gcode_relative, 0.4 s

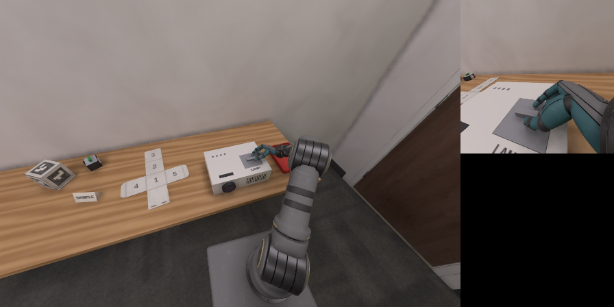R 515 -110 114, -5 82 -57, 100 6 0, 13, tips 13 21 105, 13 57 106, 5 37 63. Base. Camera 18 139 696, 68 -16 -72, -23 -97 0

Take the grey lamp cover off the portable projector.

G91 G1 X0.0 Y0.0 Z-4.9 A0.0 B0.0 C0.0 S1.0
M100 (thumb) 0.2 5.2 0.0
M100 (index) 1.1 -6.4 0.1
